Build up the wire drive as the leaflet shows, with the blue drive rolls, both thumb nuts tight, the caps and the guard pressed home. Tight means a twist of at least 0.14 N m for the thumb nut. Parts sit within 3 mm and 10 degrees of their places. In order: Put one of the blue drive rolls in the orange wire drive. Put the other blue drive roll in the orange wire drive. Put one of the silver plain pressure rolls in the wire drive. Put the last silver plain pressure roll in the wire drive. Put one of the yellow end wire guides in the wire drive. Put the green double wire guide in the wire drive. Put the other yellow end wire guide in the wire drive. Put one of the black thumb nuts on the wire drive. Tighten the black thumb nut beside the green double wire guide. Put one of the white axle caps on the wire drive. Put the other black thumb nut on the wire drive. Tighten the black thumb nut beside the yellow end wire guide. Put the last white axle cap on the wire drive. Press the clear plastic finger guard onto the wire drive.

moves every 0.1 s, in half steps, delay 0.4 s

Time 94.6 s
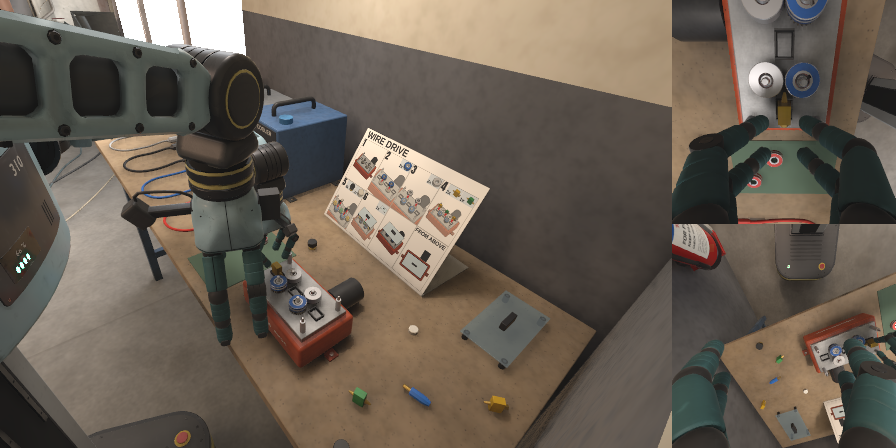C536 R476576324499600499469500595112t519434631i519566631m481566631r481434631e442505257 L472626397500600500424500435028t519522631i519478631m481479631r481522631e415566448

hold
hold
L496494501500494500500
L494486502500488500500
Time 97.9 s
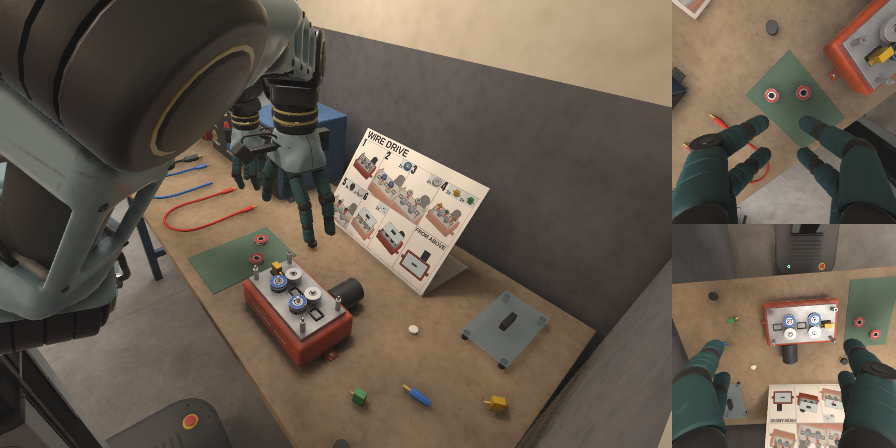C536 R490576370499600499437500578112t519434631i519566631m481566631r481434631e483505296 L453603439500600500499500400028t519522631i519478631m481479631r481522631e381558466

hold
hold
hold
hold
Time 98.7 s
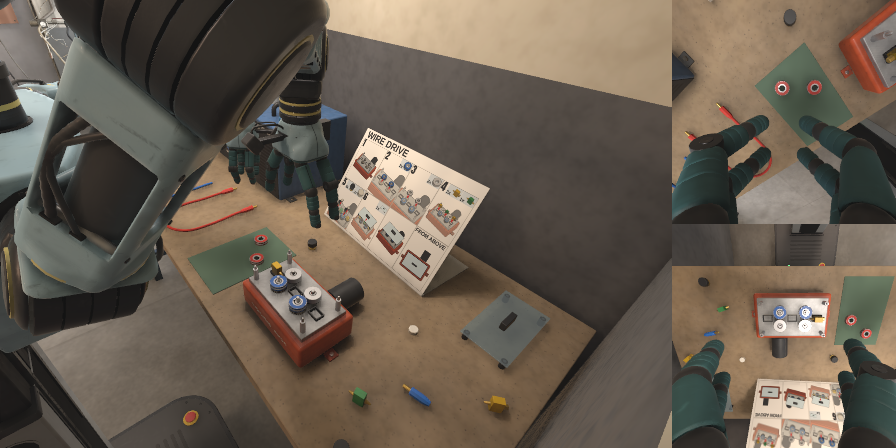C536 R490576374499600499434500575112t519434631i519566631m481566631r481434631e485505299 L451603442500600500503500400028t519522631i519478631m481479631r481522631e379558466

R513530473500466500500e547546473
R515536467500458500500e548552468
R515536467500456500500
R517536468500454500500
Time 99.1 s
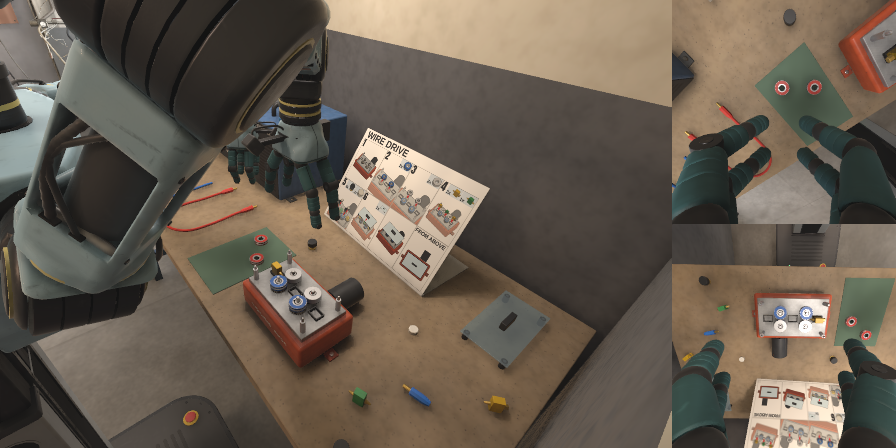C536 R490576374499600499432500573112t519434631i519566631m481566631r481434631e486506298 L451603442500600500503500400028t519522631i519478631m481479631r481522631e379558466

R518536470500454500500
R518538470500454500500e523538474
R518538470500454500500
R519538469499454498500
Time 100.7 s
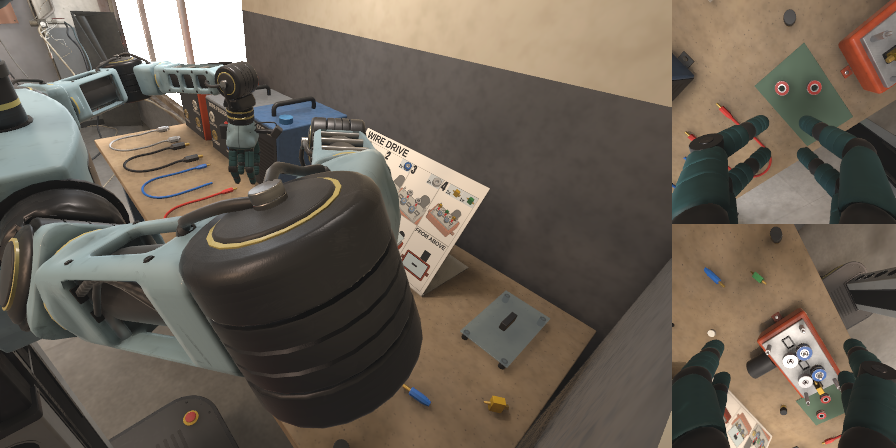C536 R503600354499600499401499483112t519434631i519566631m481566631r481434631e499531279 L451603442500600500503500400028t519522631i519478631m481479631r481522631e379558466

R515536469499454498500
R517536468499454498500
R519538469499454498500
R520544466500454500500
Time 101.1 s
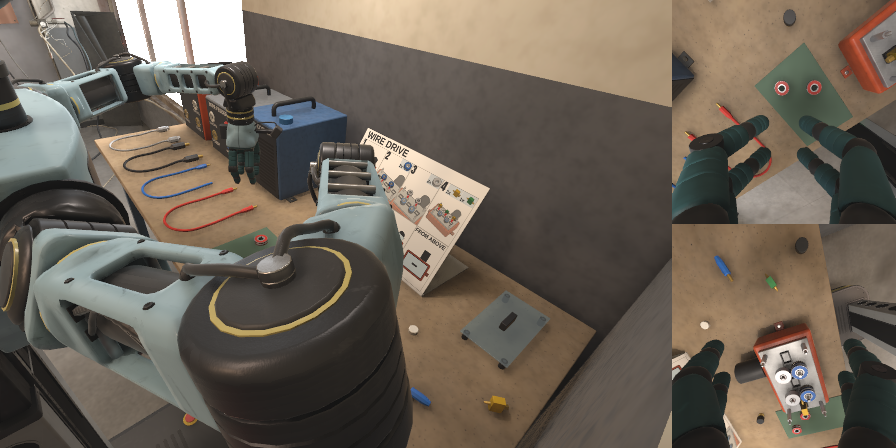C536 R507606348500600499410500456112t519434631i519566631m481566631r481434631e499539273 L451603442500600500503500400028t519522631i519478631m481479631r481522631e379558466

R522552462502456499500
R525568460500458497500
R525584460499462498500
R523598464499470498500
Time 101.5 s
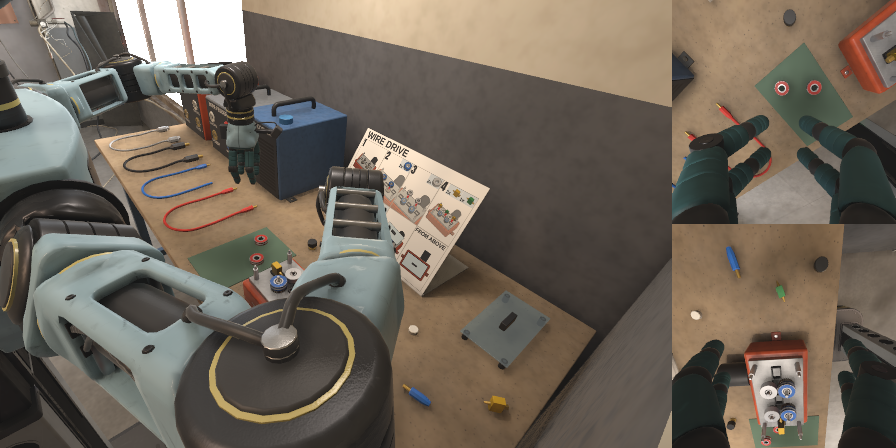C536 R510612343500600499425500434112t519434631i519566631m481566631r481434631e498546268 L451603442500600500503500400028t519522631i519478631m481479631r481522631e379558466

R518602470499478498500
R511594477499486498500e509504509
R504580485
R500560493
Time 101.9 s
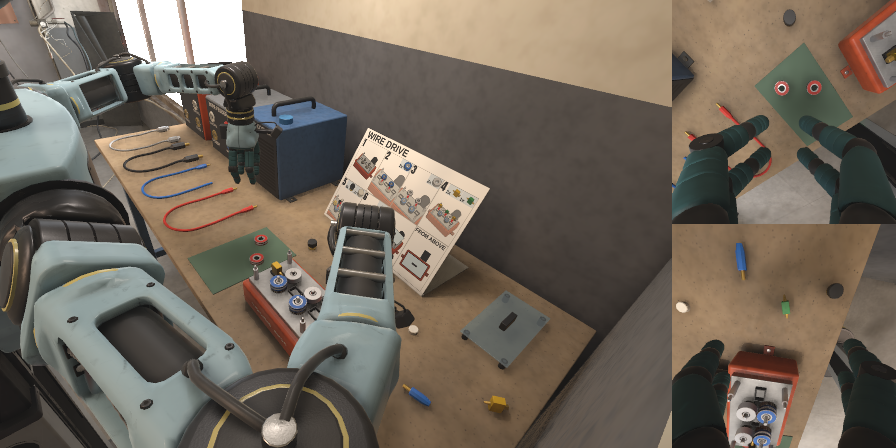C536 R514622338500600500440500420112t519434631i519566631m481566631r481434631e497553265 L451603442500600500503500400028t519522631i519478631m481479631r481522631e379558466

R497542500
R497524502502500499500
hold
hold
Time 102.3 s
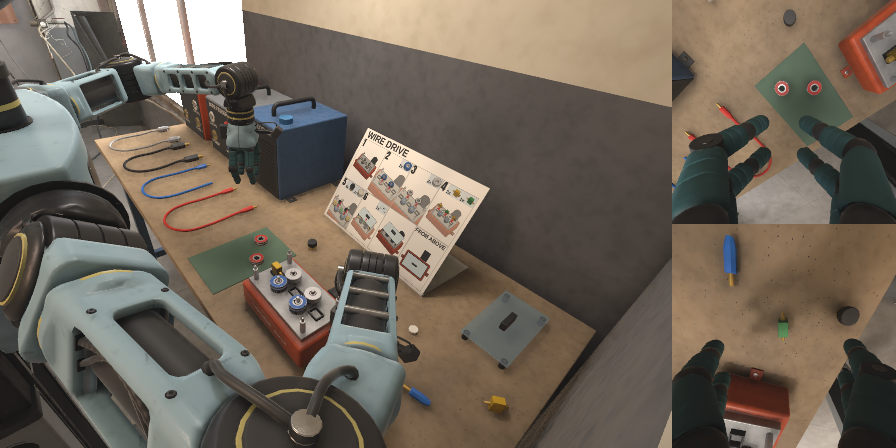C536 R517639334500600499449499414112t519434631i519566631m481566631r481434631e498554267 L451603442500600500503500400028t519522631i519478631m481479631r481522631e379558466

hold
hold
hold
hold
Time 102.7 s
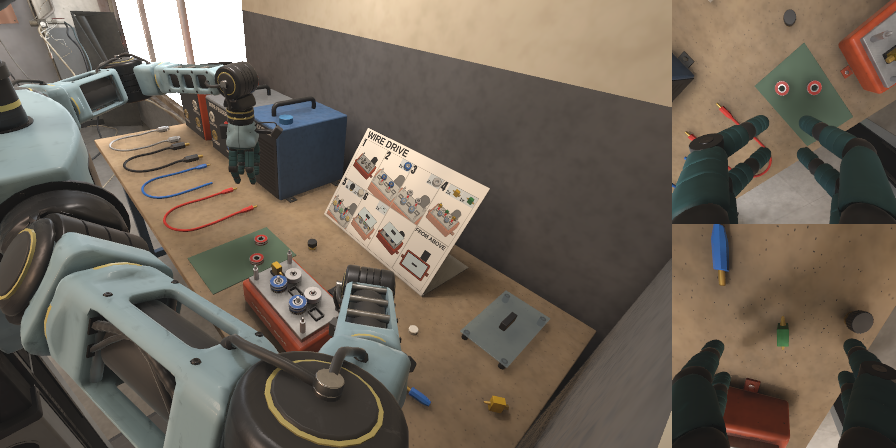C536 R517643334501600499449500414112t519434631i519566631m481566631r481434631e500553269 L451603442500600500503500400028t519522631i519478631m481479631r481522631e379558466

R496496498
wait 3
R499498498
hold
hold
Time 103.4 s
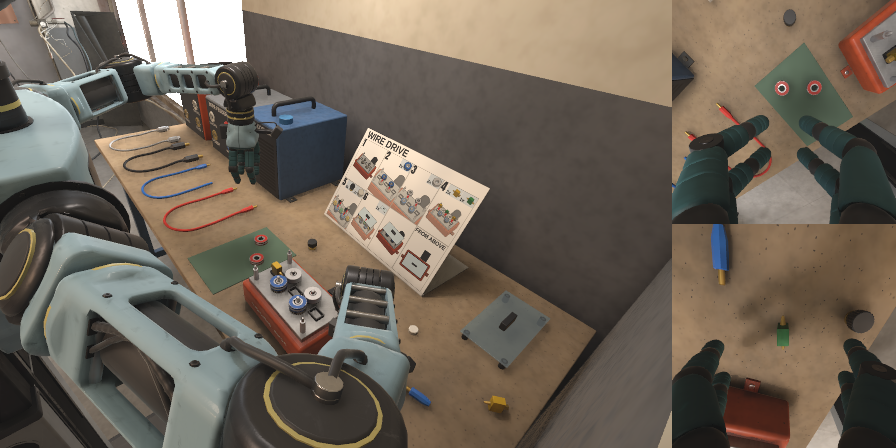C536 R516643334501600499449500414112t519434631i519566631m481566631r481434631e499553268 L451603442500600500503500400028t519522631i519478631m481479631r481522631e379558466

R499502498
R497506500
R498512501
R498518501
R498522501
R498524501
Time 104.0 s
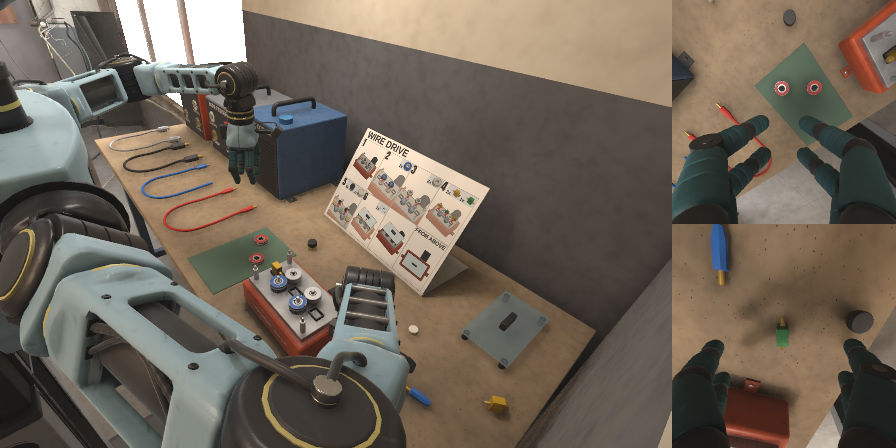C536 R516644334501600500449500414112t519434631i519566631m481566631r481434631e499553268 L451603442500600500503500400028t519522631i519478631m481479631r481522631e379558466

R498526501500502500500
R498526501
R498522501
R497518502
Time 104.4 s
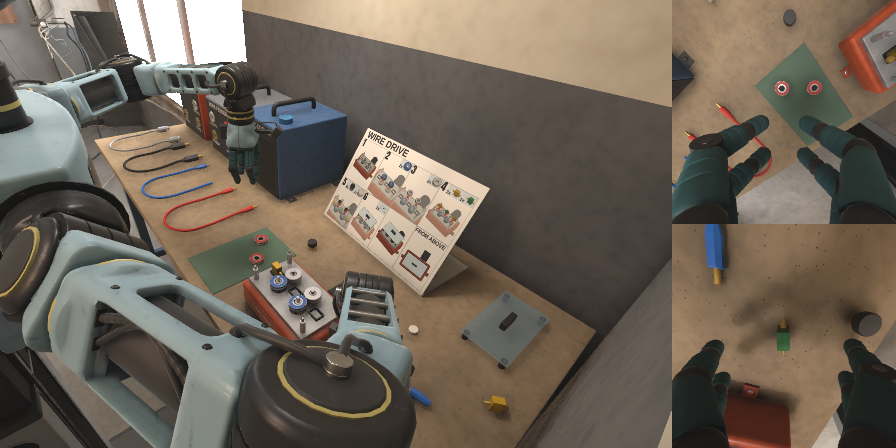C536 R517647334501600499449500414112t519434631i519566631m481566631r481434631e501552271 L451603442500600500503500400028t519522631i519478631m481479631r481522631e379558466

R497512500
R496508501
R497504500
hold
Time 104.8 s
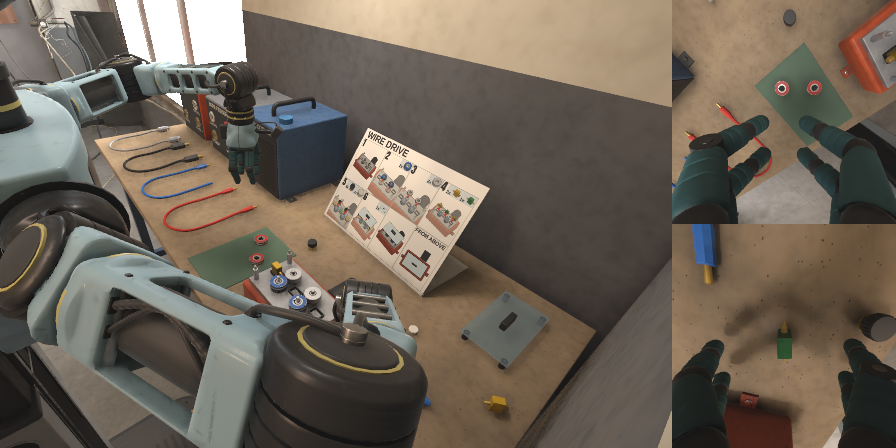C536 R517651334500600499448499414112t519434631i519566631m481566631r481434631e503551275 L451603442500600500503500400028t519522631i519478631m481479631r481522631e379558466

hold
hold
Rt500503500i500501499
Rt500514504i500490503
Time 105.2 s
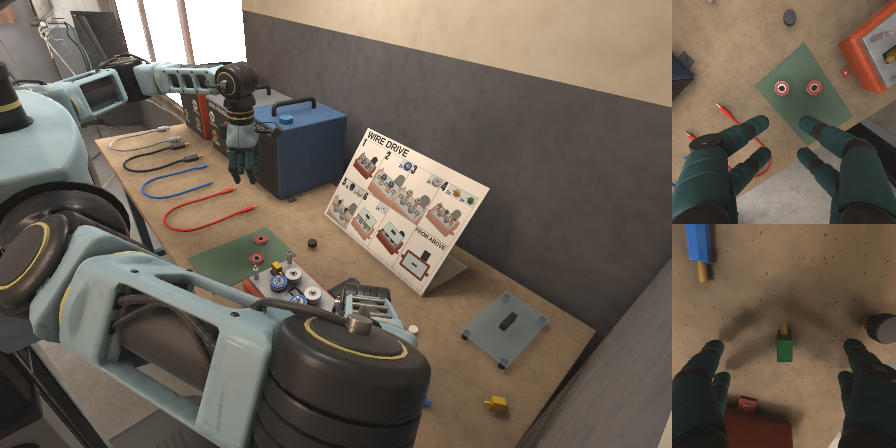C536 R516652335501600499448500414112t519434631i519566631m481566631r481434631e504551275 L451603442500600500503500400028t519522631i519478631m481479631r481522631e379558466

Rt500518504
Rt500518504i500490503
Rt500518502i500490503
Rt500518501i500490502
Rt500518500i500490502
Rt500518499i500490502
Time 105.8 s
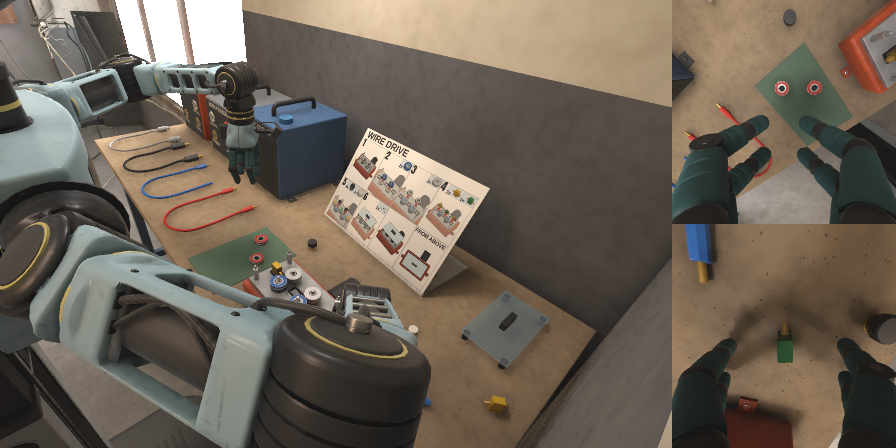C536 R517652335501600499448500414090t519451635i519557634m481566631r481434631e504551276 L451603442500600500503500400028t519522631i519478631m481479631r481522631e379558466

Rt500517497i500490501
Rt500517496i500490501
Rt500517495i500490501
Rt500515494i500490500
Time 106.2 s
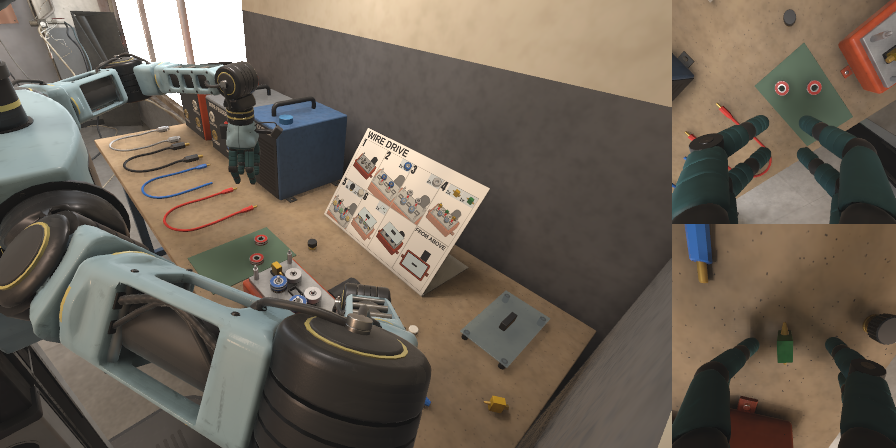C536 R517652335501600499448500414058t519473636i519547636m481566631r481434631e504551276 L451603442500600500503500400028t519522631i519478631m481479631r481522631e379558466

Ri500490500
Ri500490500
Ri500490499
Ri500490499
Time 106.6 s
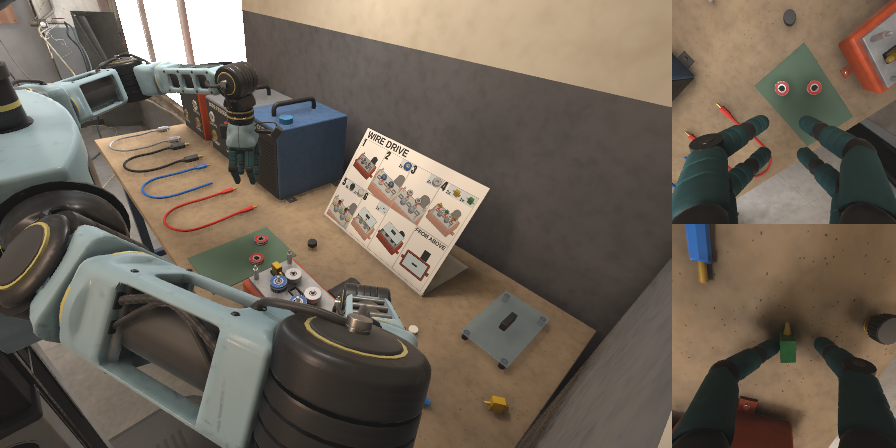C536 R517652335501600499448500414025t519494631i519535637m481566631r481434631e504551276 L451603442500600500503500400028t519522631i519478631m481479631r481522631e379558466

Ri500490499
Rt500501500i500490498
Ri500490498
Rt500503499i500490498
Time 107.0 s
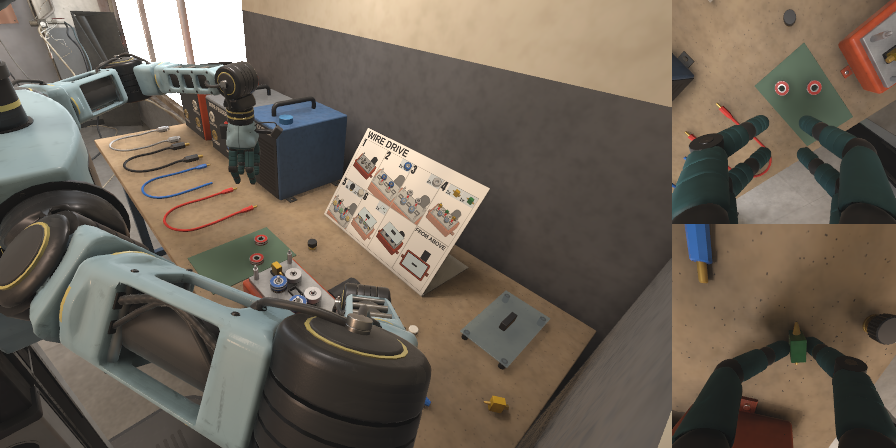C536 R517652335501600499448500414011t519498628i519526637m481566631r481434631e504551276 L451603442500600500503500400028t519522631i519478631m481479631r481522631e379558466

Rt500505498
Rt500492502i500499499
Rt500492501i500504499
Rt500493500
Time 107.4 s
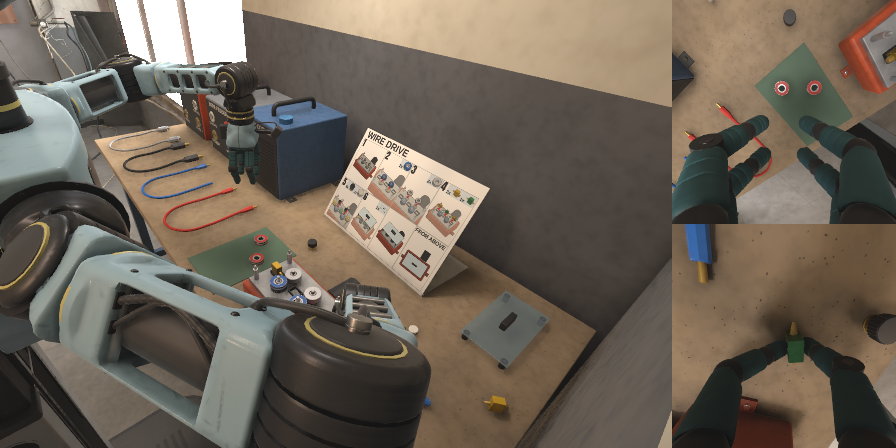C536 R517652335501600499448500414010t519497629i519523637m481566631r481434631e504551276 L451603442500600500503500400028t519522631i519478631m481479631r481522631e379558466

Rt500493500i500504499
Rt500490501i500504499
Rt500489502i500504499
Rt500489501i500504499
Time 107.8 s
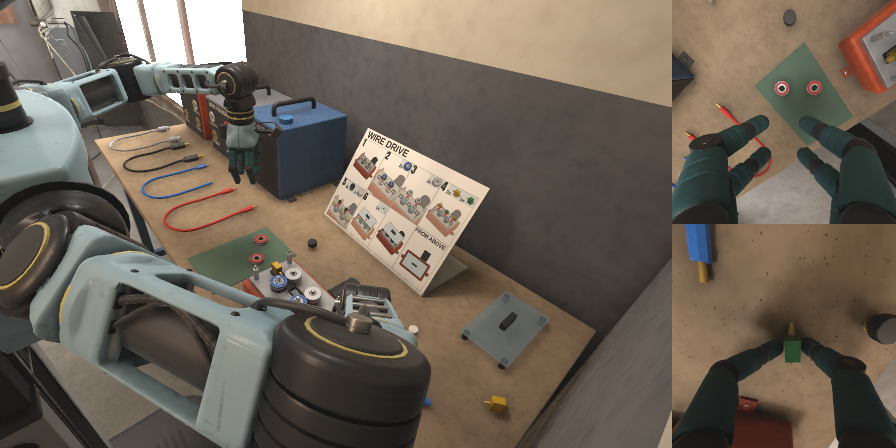C536 R517652335501600499448500414019t519490630i519525636m481566631r481434631e504551276 L451603442500600500503500400028t519522631i519478631m481479631r481522631e379558466

Rt500489501i500504499
Rt500491500i500504499
Rt500495500i500504499
Ri500503499
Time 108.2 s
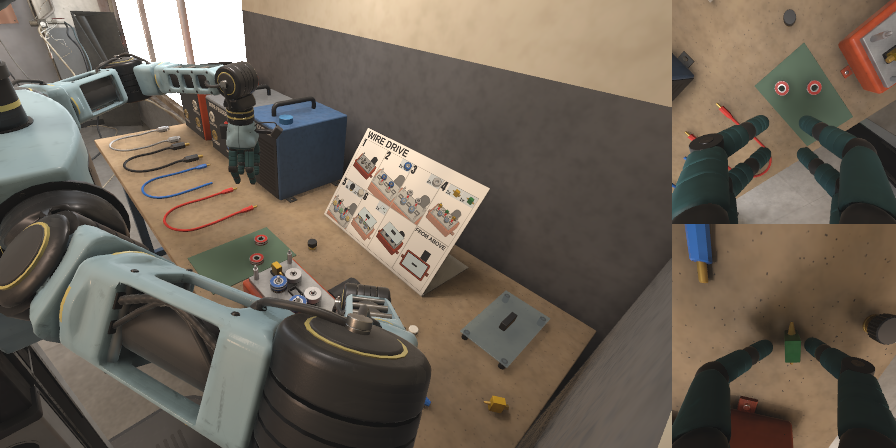C536 R517652335501600499448500414035t519479631i519529635m481566631r481434631e504551276 L451603442500600500503500400028t519522631i519478631m481479631r481522631e379558466

Ri500501499
hold
Ri500499499
Ri500498499
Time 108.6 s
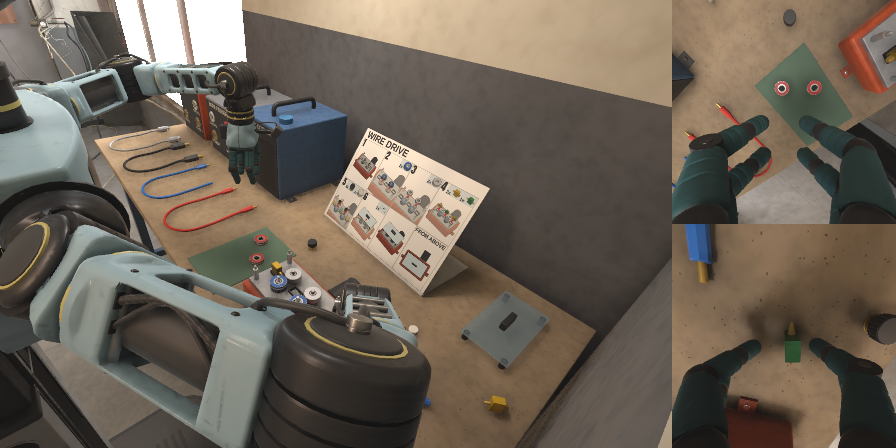C536 R517652335501600499448500414047t519470631i519533634m481566631r481434631e504551276 L451603442500600500503500400028t519522631i519478631m481479631r481522631e379558466

R496498498i500498499
R492498496i500498499
R490500493i500498499
R490500490
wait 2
R495498496
R496498498
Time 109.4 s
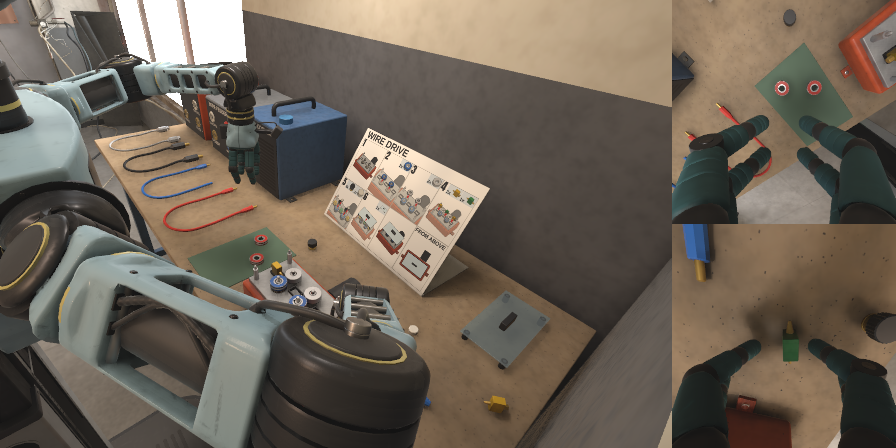C536 R516652334501600499448500414044t519470631i519531632m481566631r481434631e503551275 L451603442500600500503500400028t519522631i519478631m481479631r481522631e379558466

hold
hold
Rt500510500i500493500
Ri500494500
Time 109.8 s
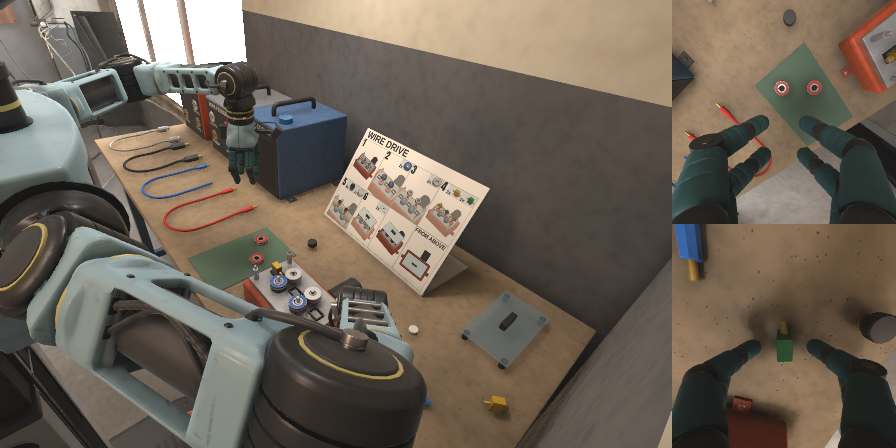C536 R515653333501600499448500414043t519470631i519530631m481566631r481434631e503552273 L451603442500600500503500400028t519522631i519478631m481479631r481522631e379558466

Rt500510500i500494500
Ri500494500
Rt500502500i500494500
hold
hold
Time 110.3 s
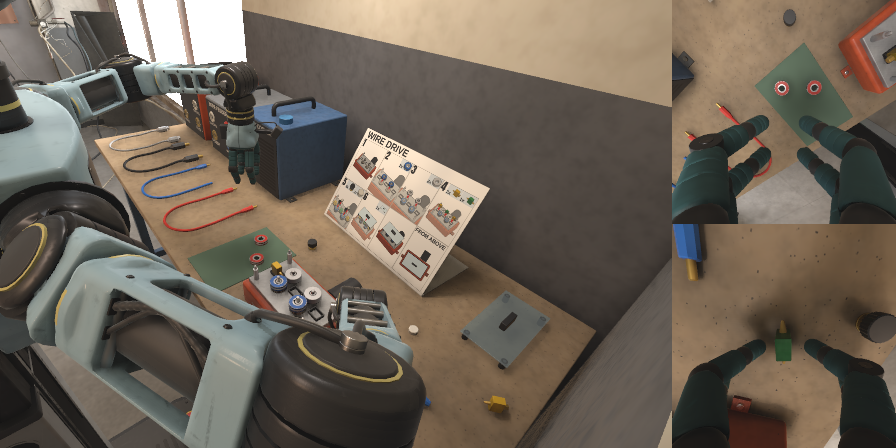C536 R515652333501600499448500414030t519479631i519525631m481566631r481434631e503552273 L451603442500600500503500400028t519522631i519478631m481479631r481522631e379558466

hold
hold
Rt500509500i500493499
hold
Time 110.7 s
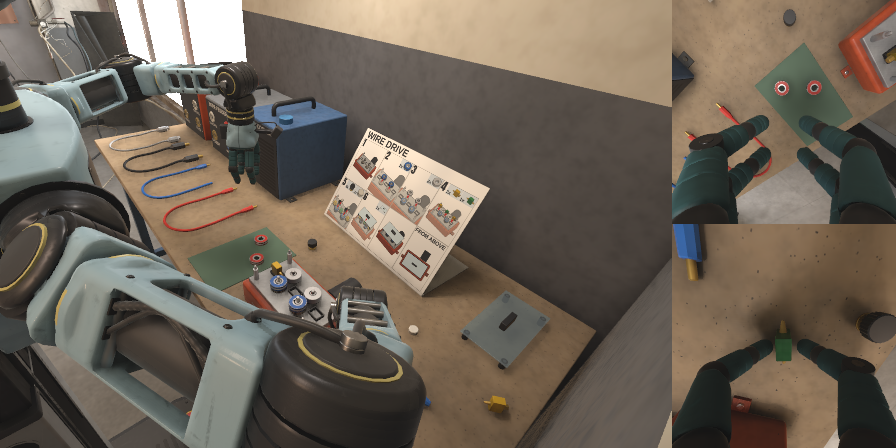C536 R515652333501600499448500414022t519482631i519520631m481566631r481434631e503552273 L451603442500600500503500400028t519522631i519478631m481479631r481522631e379558466

Rt500510499i500493499
Rt500511497i500492498
Rt500512496i500491497
Rt500510496
Ri500489496
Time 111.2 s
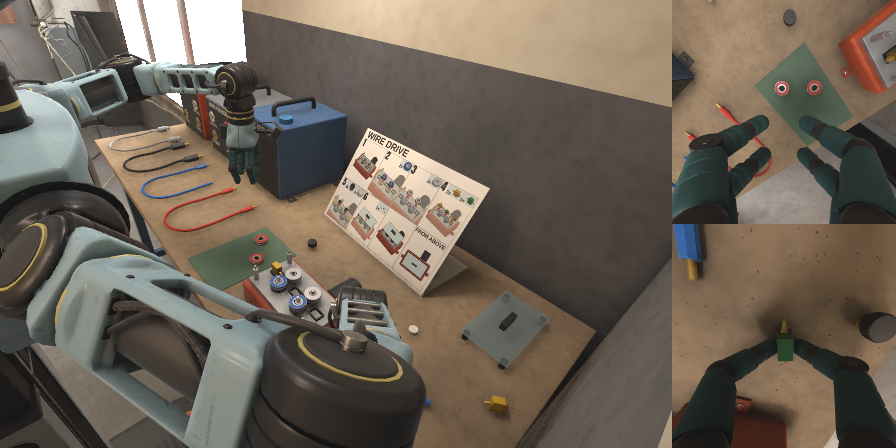C536 R515652333501600499448500414011t519488632i519515631m481566631r481434631e503552273 L451603442500600500503500400028t519522631i519478631m481479631r481522631e379558466

Rt500508497i500488496
Rt500507497
hold
hold
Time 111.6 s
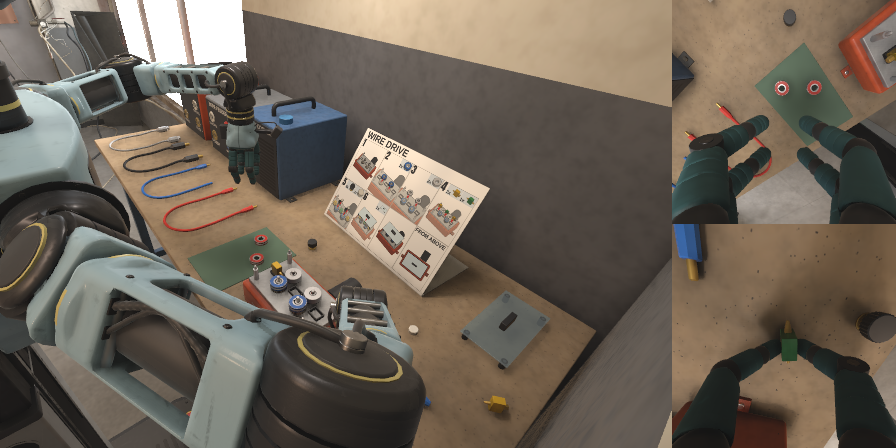C536 R515652333501600499448500414009t519492631i519517632m481566631r481434631e503552273 L451603442500600500503500400028t519522631i519478631m481479631r481522631e379558466

R499486498
R499474498
R499462498
R499454498
R498432497
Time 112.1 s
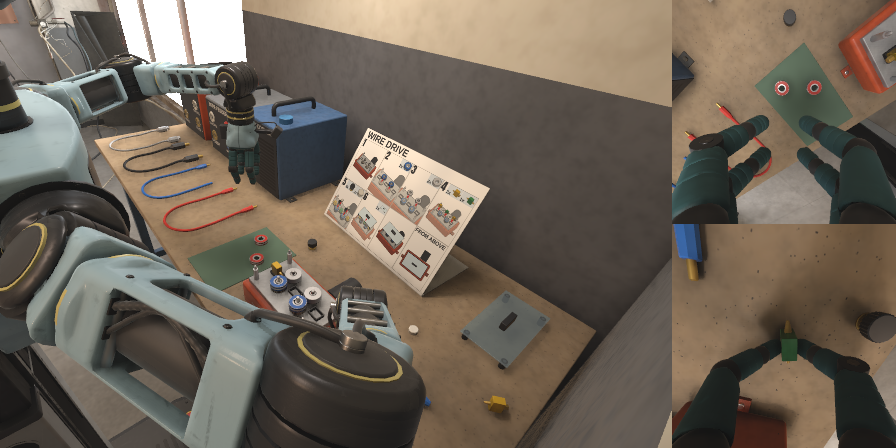C536 R515652333501600499448500414009t519492631i519517632m481566631r481434631e502552273 L451603442500600500503500400028t519522631i519478631m481479631r481522631e379558466

R499412498
R500396497
R502388499500500500500
R498386504
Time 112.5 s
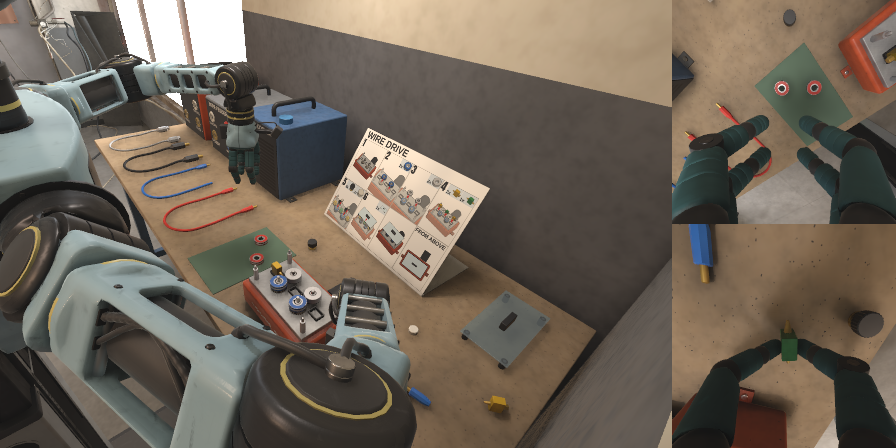C536 R515646333501600499448500414009t519492631i519517632m481566631r481434631e499554268 L451603442500600500503500400028t519522631i519478631m481479631r481522631e379558466

R489390513500502500500
R471412538498508501500e525416531
R454440566497512500500
R438468589498516501500
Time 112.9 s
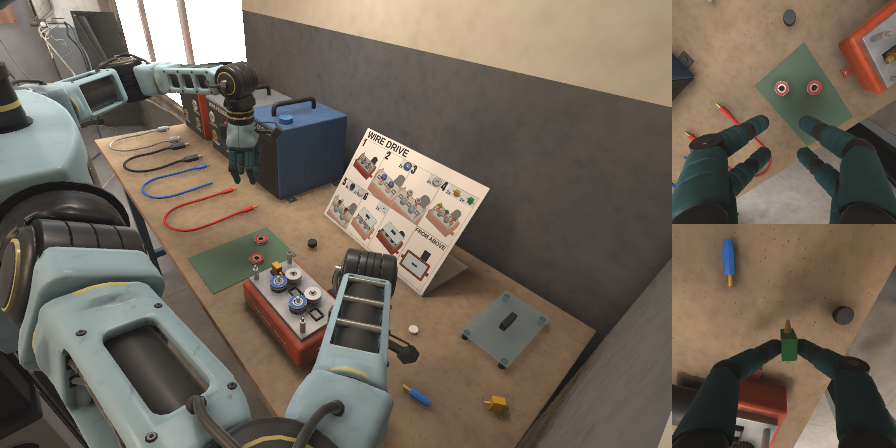C536 R516630333501600500448501415009t519492631i519517632m481566631r481434631e493564261 L451603442500600500503500400028t519522631i519478631m481479631r481522631e379558466

R428486599500518500500
R426494603501520502500
R425496601501520502500e529420625
R427496604502520503500
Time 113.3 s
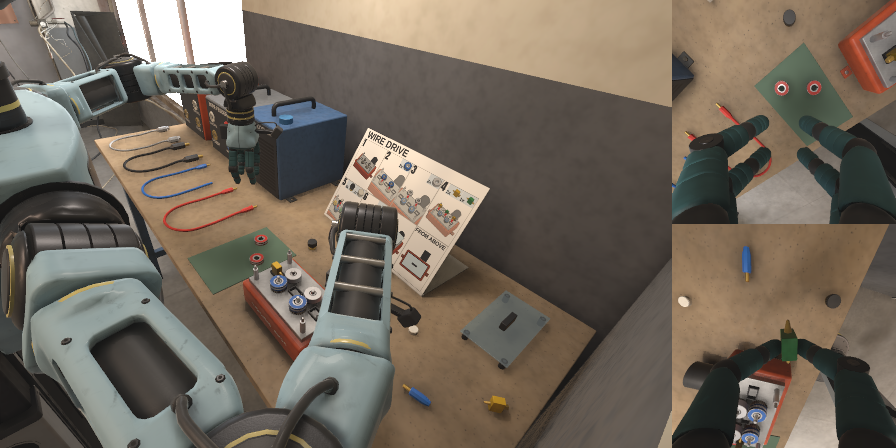C536 R513617338502600500445501416009t519492631i519517632m481566631r481434631e496554264 L451603442500600500503500400028t519522631i519478631m481479631r481522631e379558466

R430496608504518502500
R432498608504518502500
R433502605504518502500e507484623
R435512601502518503500e510508616
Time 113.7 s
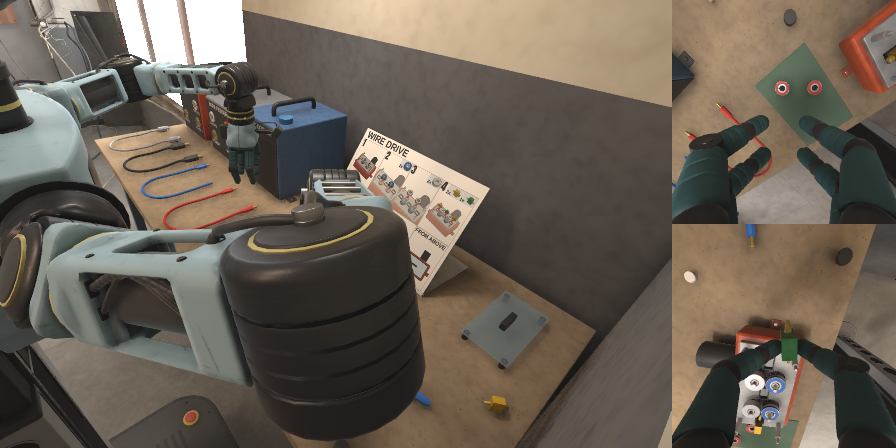C536 R503615354502600498437500423009t519492631i519517632m481566631r481434631e502533283 L451603442500600500503500400028t519522631i519478631m481479631r481522631e379558466

R439524596502518503500e513532607
R453542571e518550583
R467554543504508502500e523560555
R481554518
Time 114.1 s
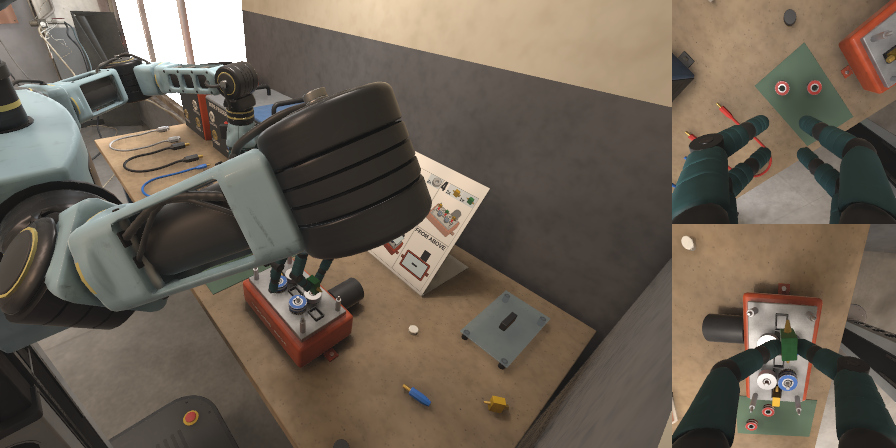C536 R493615371502600498429500430009t519492631i519517632m481566631r481434631e504526304 L451603442500600500503500400028t519522631i519478631m481479631r481522631e379558466

R491546504e515542514
R494534499
R498526497
R499520498
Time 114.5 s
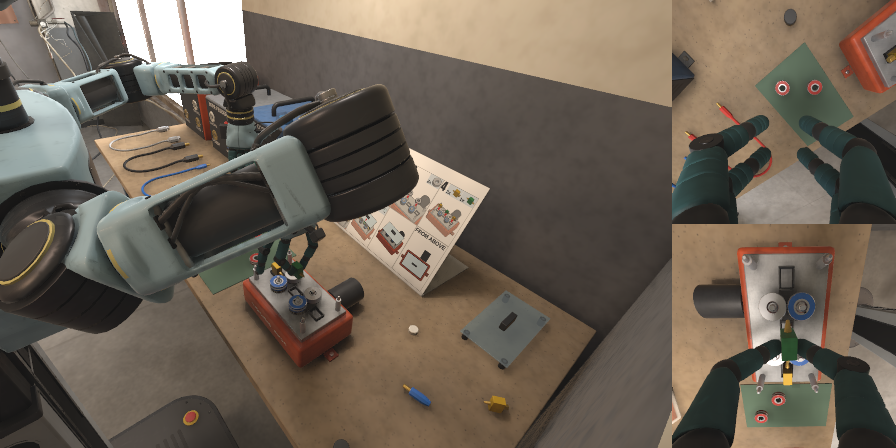C536 R485620383501600498424499435009t519492631i519517632m481566631r481434631e506532318 L451603442500600500503500400028t519522631i519478631m481479631r481522631e379558466

R498520497e505516504
R498518497
R499518496
R499512496
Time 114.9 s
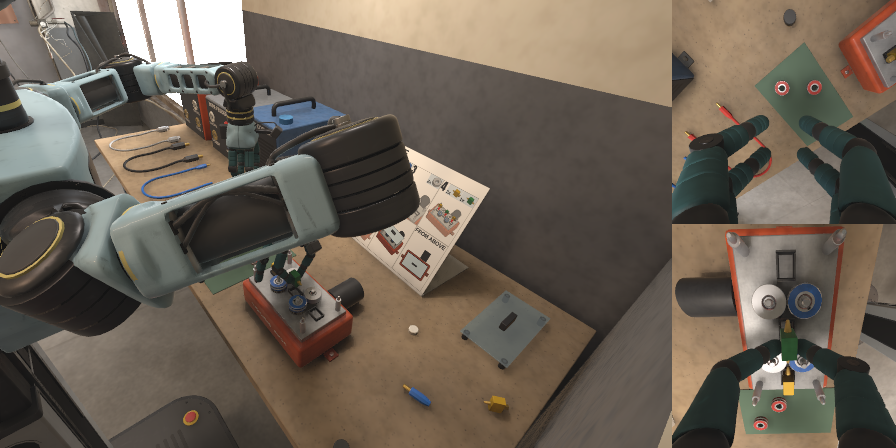C536 R484627384501600499423500436009t519492631i519517632m481566631r481434631e508537320 L451603442500600500503500400028t519522631i519478631m481479631r481522631e379558466

hold
hold
hold
hold
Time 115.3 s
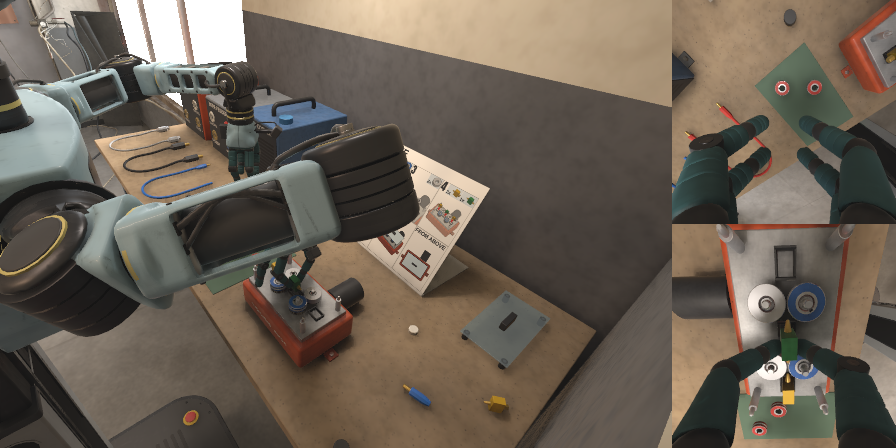C536 R484630384500600499423500436009t519492631i519517632m481566631r481434631e509539321 L451603442500600500503500400028t519522631i519478631m481479631r481522631e379558466

hold
hold
R499500498
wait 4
R498500497500500503500
R499500496496500505500
hold
hold
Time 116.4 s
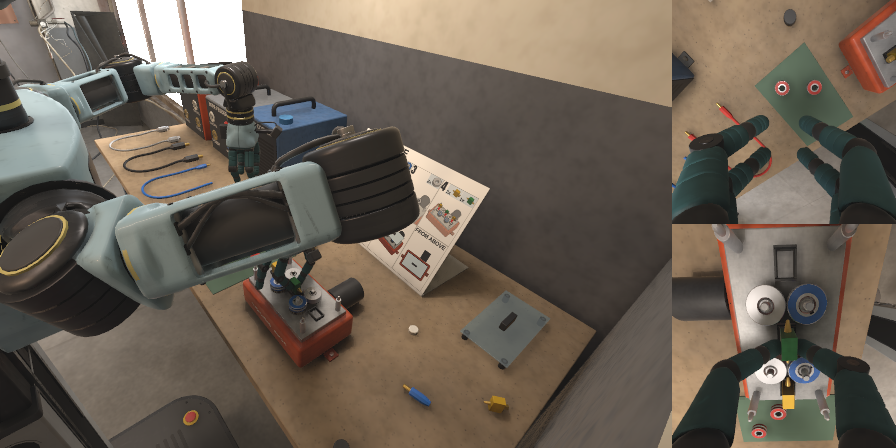C536 R484631384501600499423500436009t519492631i519517632m481566631r481434631e509539321 L451603442500600500503500400028t519522631i519478631m481479631r481522631e379558466

hold
hold
hold
hold
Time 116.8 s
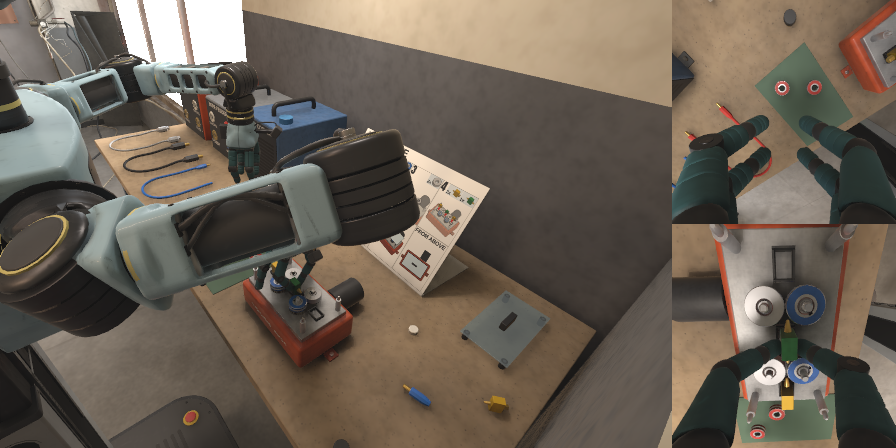C536 R484631383498600498423497436009t519492631i519517632m481566631r481434631e509540321 L451603442500600500503500400028t519522631i519478631m481479631r481522631e379558466

hold
R500498497
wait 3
L499500498
R499498498 L499504498
Re499508496 L499514498e503516500
Re499516491 L499526498e502528499
Re496522488 L499534498e502538499
Re495524486 L499538498e502542499
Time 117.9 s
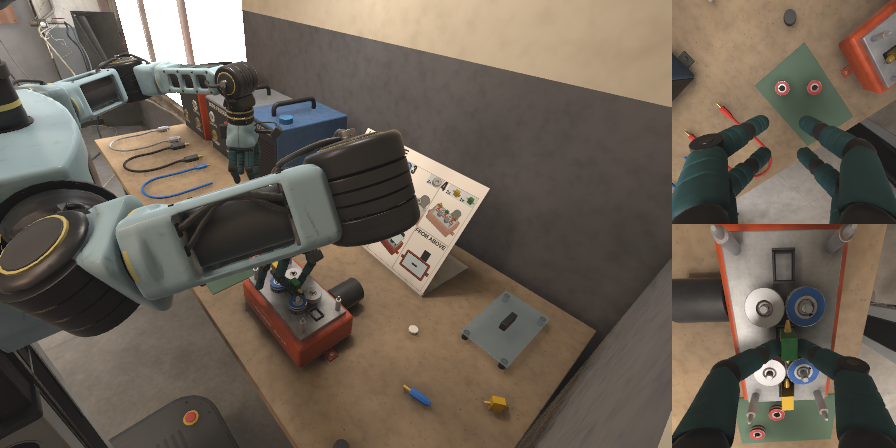C536 R484631383498600498423497436009t519492631i519517632m481566631r481434631e509540321 L451603442500600500503500400028t519522631i519478631m481479631r481522631e379558466

Re496526488 L499538498e502542499
Re497524490 L499534498e502536499
R496500498 L499524498
hold
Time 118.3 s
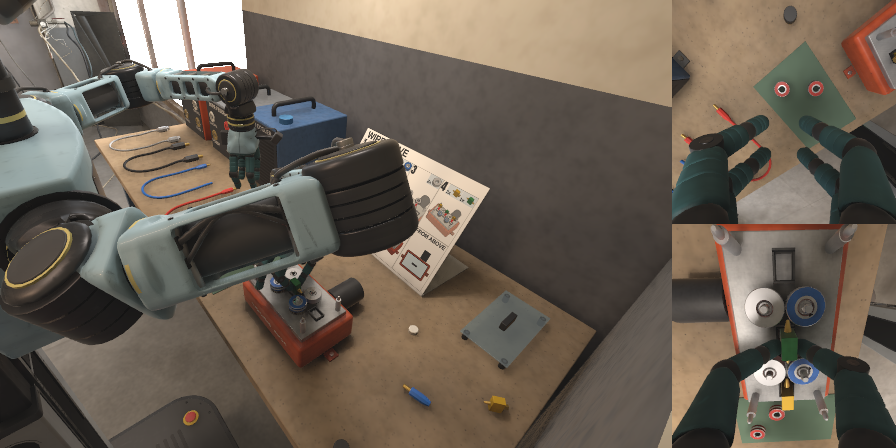C536 R484631383498600498423497436009t519492631i519517632m481566631r481434631e508543319 L451608442500600500503500400028t519522631i519478631m481479631r481522631e379563466

hold
R499500498
hold
hold
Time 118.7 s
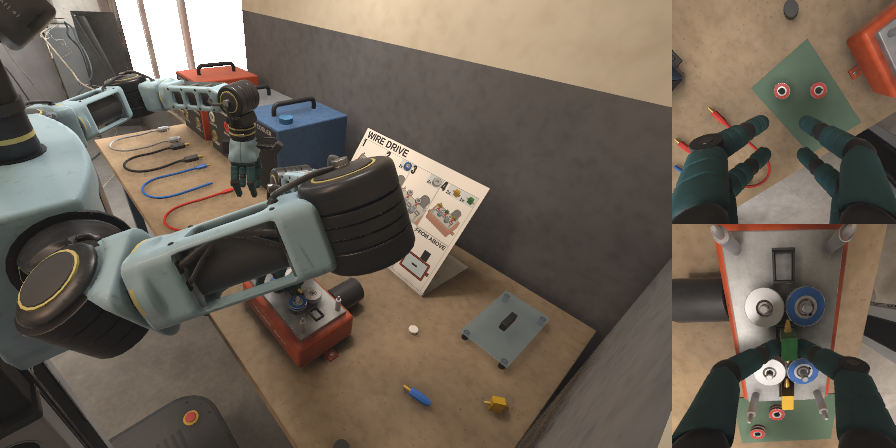C536 R484631383498600498423497436009t519492631i519517632m481566631r481434631e508545317 L451613442500600500503500400028t519522631i519478631m481479631r481522631e379568466

R500500500498498501500
R500502503498498504500
R500502503498498504500
R501502504498498504500
R500502503
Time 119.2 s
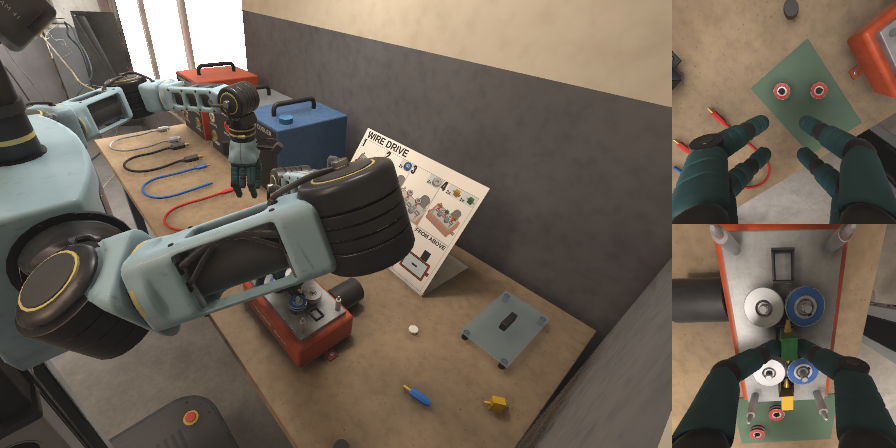C536 R484631383498600497423497436009t519492631i519517632m481566631r481434631e508545317 L451613442500600500503500400028t519522631i519478631m481479631r481522631e379568466

hold
hold
hold
hold
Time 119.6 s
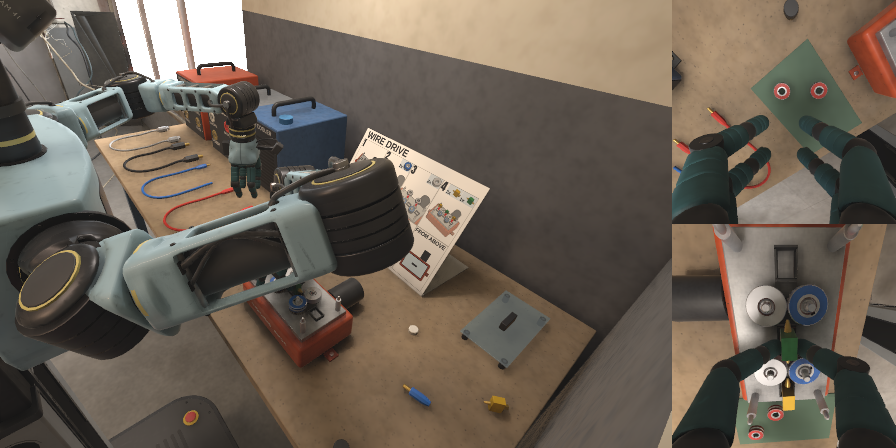C536 R485632384496600496424494435009t519492631i519517632m481566631r481434631e508546318 L451613442500600500503500400028t519522631i519478631m481479631r481522631e379568466

R497500500
R497502500
R499504498
R499506498
R500506497
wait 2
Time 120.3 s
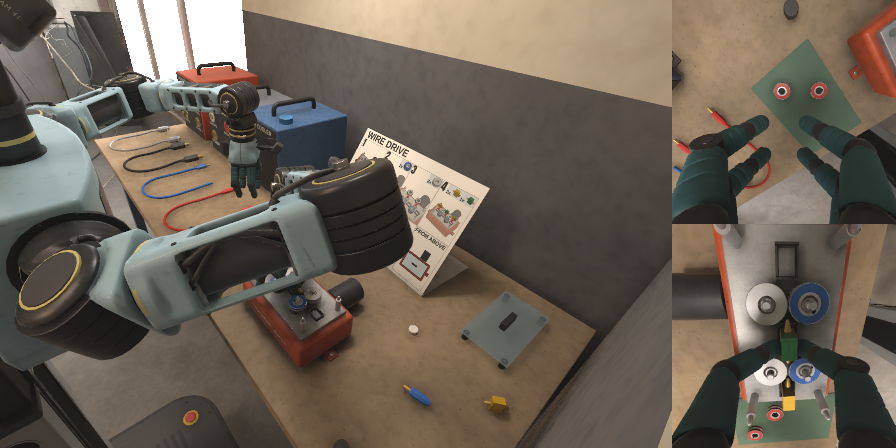C536 R484632384496600496424494435009t519492631i519517632m481566631r481434631e508546319 L451613442500600500503500400028t519522631i519478631m481479631r481522631e379568466

hold
R499502498
R499504498
R499506498
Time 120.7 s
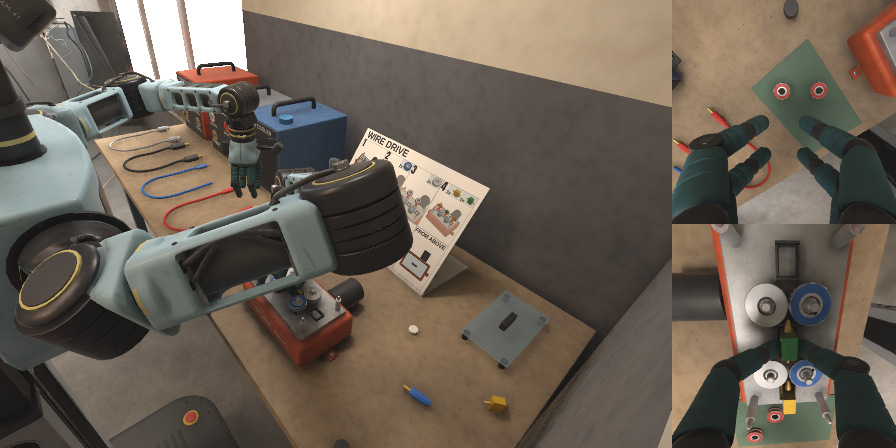C536 R484633384496600496424494435009t519492631i519517632m481566631r481434631e508547319 L451613442500600500503500400028t519522631i519478631m481479631r481522631e379568466

hold
R498504497
hold
hold
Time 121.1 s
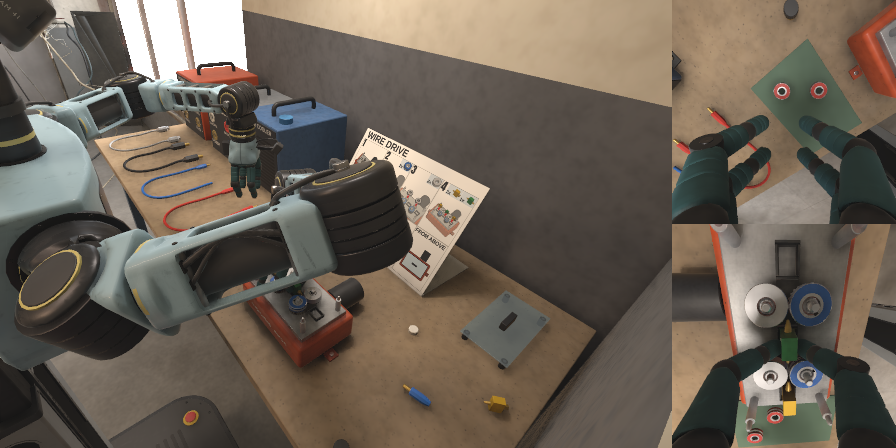C536 R484634384496600496424494435009t519492631i519517632m481566631r481434631e508547319 L451613442500600500503500400028t519522631i519478631m481479631r481522631e379568466

R499500498
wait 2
Rt500494499i500505500
Rt500495498i500504499
Rt500495498
Rt500492500i500505500
Rt500492501i500506500
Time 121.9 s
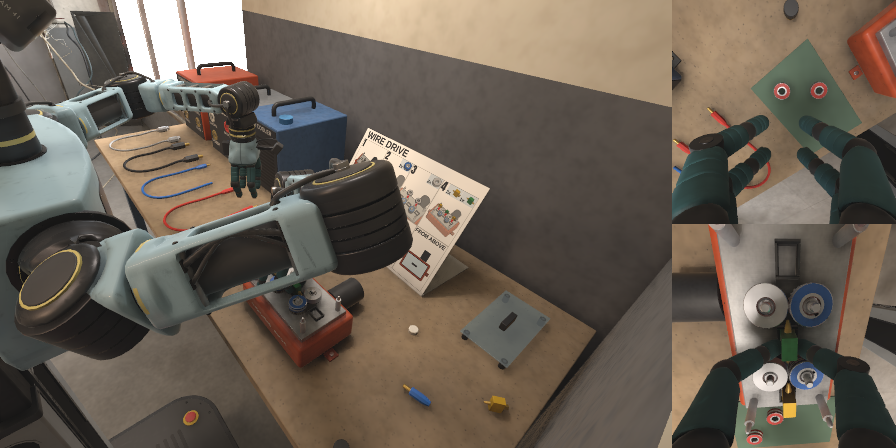C536 R484634384496600496424494435009t519492631i519517632m481566631r481434631e508547319 L451613442500600500503500400028t519522631i519478631m481479631r481522631e379568466

Rt500495502i500506500
hold
hold
hold
